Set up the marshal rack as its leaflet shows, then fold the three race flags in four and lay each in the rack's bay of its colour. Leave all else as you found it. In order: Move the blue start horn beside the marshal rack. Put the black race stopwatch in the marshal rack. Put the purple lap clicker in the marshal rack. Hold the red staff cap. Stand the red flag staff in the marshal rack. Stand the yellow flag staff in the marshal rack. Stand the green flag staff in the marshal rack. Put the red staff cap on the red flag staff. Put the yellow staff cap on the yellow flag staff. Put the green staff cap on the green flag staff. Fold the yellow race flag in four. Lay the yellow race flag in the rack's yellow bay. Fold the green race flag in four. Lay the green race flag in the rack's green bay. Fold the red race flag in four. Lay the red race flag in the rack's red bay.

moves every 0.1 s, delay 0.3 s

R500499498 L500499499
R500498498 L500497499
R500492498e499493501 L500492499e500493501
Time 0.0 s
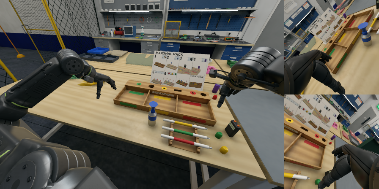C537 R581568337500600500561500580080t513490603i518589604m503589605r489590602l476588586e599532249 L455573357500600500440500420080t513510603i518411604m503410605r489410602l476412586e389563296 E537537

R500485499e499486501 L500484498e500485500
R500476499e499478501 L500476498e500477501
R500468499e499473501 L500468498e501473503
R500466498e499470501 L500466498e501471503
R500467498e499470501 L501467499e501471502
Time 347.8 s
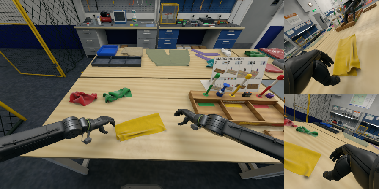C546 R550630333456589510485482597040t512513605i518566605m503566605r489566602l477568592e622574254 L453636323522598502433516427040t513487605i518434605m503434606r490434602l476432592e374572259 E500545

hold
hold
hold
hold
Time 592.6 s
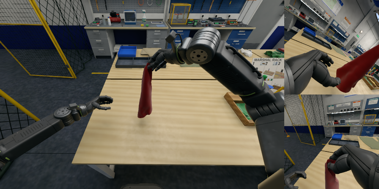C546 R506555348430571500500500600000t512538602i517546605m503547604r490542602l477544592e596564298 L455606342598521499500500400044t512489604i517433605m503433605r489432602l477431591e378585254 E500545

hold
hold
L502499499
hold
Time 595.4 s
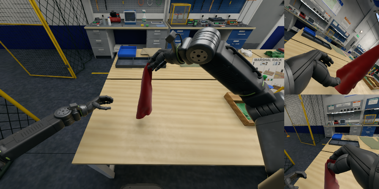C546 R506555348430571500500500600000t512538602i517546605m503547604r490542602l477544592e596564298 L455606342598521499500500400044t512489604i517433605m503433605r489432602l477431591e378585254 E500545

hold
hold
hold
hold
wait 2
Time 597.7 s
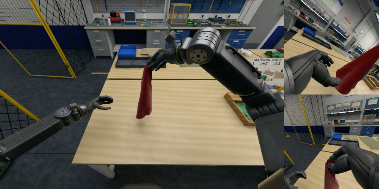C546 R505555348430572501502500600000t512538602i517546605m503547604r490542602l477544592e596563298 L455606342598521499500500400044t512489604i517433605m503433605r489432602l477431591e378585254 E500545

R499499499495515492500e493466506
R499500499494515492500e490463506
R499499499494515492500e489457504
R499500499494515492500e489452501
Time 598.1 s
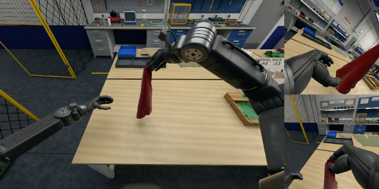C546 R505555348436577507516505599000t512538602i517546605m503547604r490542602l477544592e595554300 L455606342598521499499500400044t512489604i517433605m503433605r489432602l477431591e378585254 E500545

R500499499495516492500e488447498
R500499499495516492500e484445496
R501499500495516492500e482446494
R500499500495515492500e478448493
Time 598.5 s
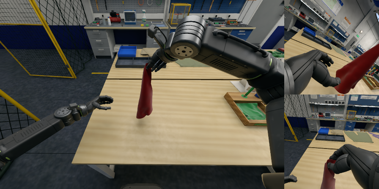C546 R504555348444582511533509594000t512538602i517546605m503547604r490542602l477544592e591540300 L455606342598521499499500400044t512489604i517433605m503433605r489432602l477431591e378585254 E500545

R500498501495515492500e475451492
R500499500494515492500e471454492
R500499500494515492500e468458491
R500500501494515491500e466461491
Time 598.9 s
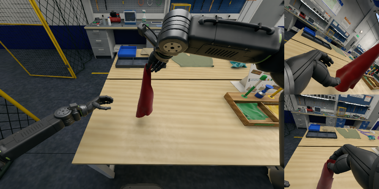C546 R504556349454587515549511587000t513538602i517546605m503547604r490542602l477544592e585523298 L455606342598521499499500400044t512489604i517433605m503433605r489432602l477431591e378585254 E500545

R500500501495515491500e463464490
R499499501495515492500e461467490
R499499501495516492500e460469488
R499498500495516492500e458472488
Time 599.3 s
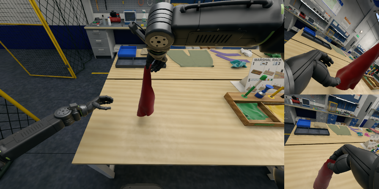C546 R504556350465592516563511577000t513538602i517546605m503547604r490542602l477544592e575510295 L455606342598521499499500400044t512489604i517433605m503433605r489432602l477431591e378585254 E500545

R499499500495516492500e456475487
R499499500495515492500e454478486
R499500500495515492500e452481485
R499499500495515492500e449485485
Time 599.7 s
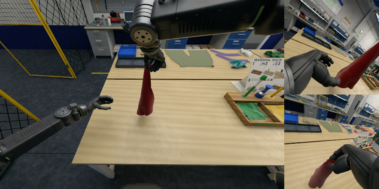C546 R504556350475596515576509564000t513538602i517546605m503547604r490542602l477544592e563500292 L455606342598521499499500400044t512489604i517433605m503433605r489432602l477431591e378585254 E500545

R499499500495515492500e447488484
R499499501495515492500e444492483
R500500501495515492500e442497483
R500499500496512493500e448501484
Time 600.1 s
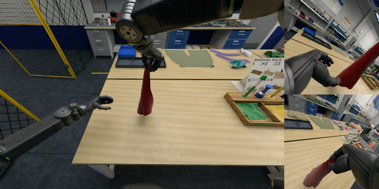C546 R504556351486598513587506550000t513538602i517546605m503547604r490542602l477544592e547495287 L455606342598521499499500400044t512489604i517433605m503433605r489432602l477431591e378585254 E500545

R500499500497509495500e458503487
R500499499499506497500
R501499499
hold
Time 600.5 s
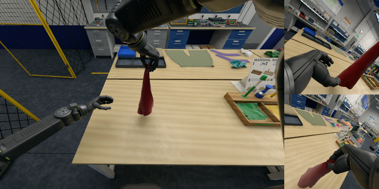C546 R504557351496600509593501537000t513538602i517546605m503547604r490542602l477544592e531494281 L456606342598521499499500400044t512489604i517433605m503433605r489432602l477431591e379585254 E500545

R502499499500500500500
hold
hold
hold
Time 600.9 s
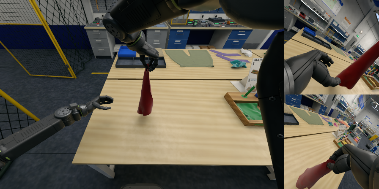C546 R504557351497600509594500534000t513538602i517546605m503547604r490542602l477544592e528494280 L456606342598521499499500400044t512489604i517433605m503433605r489432602l477431591e378585254 E500545

hold
R501500498
hold
hold
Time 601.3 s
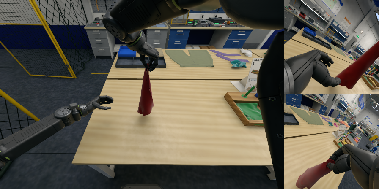C546 R504557351497600508594500534000t513538602i517546605m503547604r490542602l477544592e528494280 L455606342598521499500500400044t512489604i517433605m503433605r489432602l477431591e379585254 E500545

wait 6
R503499498
hold
hold
hold
hold
hold
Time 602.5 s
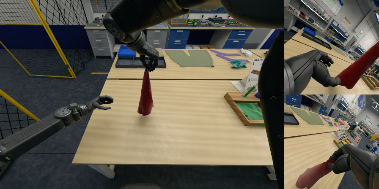C546 R504557351497600508594500534000t513538602i517546605m503547604r490542602l477544592e528494280 L455606342598521499499500400044t512489604i517433605m503433605r489432602l477431591e379585254 E500545

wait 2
R502500499501497501500
R502499498502493502500
R502499497504488504500e521491498
R503498496505484506500e531489498
R504499496506482507500e538490500
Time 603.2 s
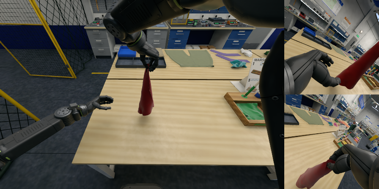C546 R504557351497600509594500535000t513538602i517546605m503547604r490542602l477544592e529493280 L455606342598521499500500400044t512489604i517433605m503433605r489432602l477431591e379585254 E500545

R504499496507481507500e541492501
R504499497507481507500e542495502
R503499497507481507500e543499504
R503498497506481507500e544502505
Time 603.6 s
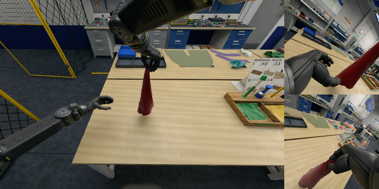C546 R504557351488598514585503553000t512538602i517546605m503547604r490542602l477544592e540490279 L455606342598521499499500400044t512489604i517433605m503433605r489432602l477431591e378585255 E500545

R503498496506480507500e545505506
R503498497506480507500e545508507
R503499497506480507500e545512508
R503499498507481507500e545516509
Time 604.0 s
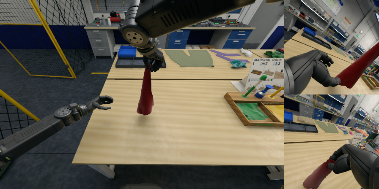C546 R505556350479596517573504568000t512538602i517546605m503547604r490542602l477544592e554489280 L455606342598521499499500400044t512489604i517433605m503433605r489432602l477431591e378585254 E500545

R503499498507481507500e545519510
R503499498507481507500e544522510
R503500498506481507500
R503500499505480506500
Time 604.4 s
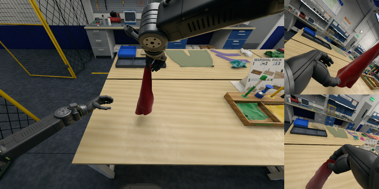C546 R505556350468593518557504582000t512538602i517546605m503547604r490542602l477544592e568493282 L455606343598521499499500400044t512489604i517433605m503433605r489432602l477431591e378585254 E500545

R503500500504480505500
R502500500503479503500
R502500500502479502500
R502499500501479500500
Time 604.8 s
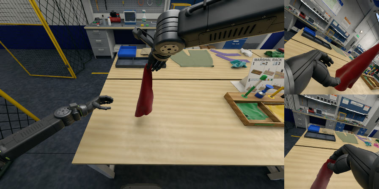C546 R505556349459590516538501593000t512538602i517546605m503547604r490542602l477544592e579499284 L455606342598521499500500400044t512489604i517433605m503433605r489432602l477431591e378585254 E500545

R502499500501479500500
R501499500501479500500e515515504
R501499500500478500500
R500499500500478500500
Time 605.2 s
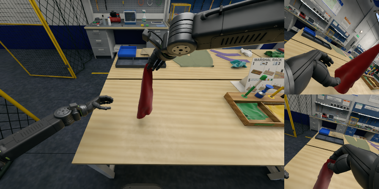C546 R505556349455589507515500599000t512538602i517546605m503547604r490542602l477544592e586504285 L455606342598521499500500400044t512489604i517433605m503433605r489432602l477431591e378585254 E500545

R501499500500478500500
R501500500501479500500
R501500499501479500500
R501500499501479500500
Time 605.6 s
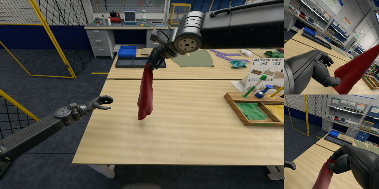C546 R505556349455589496492500600000t512538602i517546605m503547604r490542602l477544592e591510286 L455606342598521500500500400044t512489604i517433605m503433605r489432602l477431591e378585254 E500545

R500500499500478500500
R500500500500478499500
R500500501500478500500
R500500500501478500500e497519513
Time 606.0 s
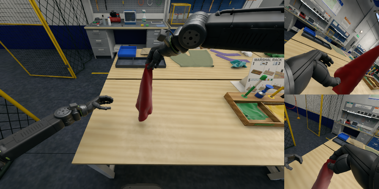C546 R505556349457589487469499595000t512538602i517546605m503547604r490542602l477544592e593517290 L455606342598521500500500400044t512489604i517433605m503433605r489432602l477431591e378585254 E500545

R500499500501478500500
R499499499501478500500
R499500499501479499500
R499500499500479499500
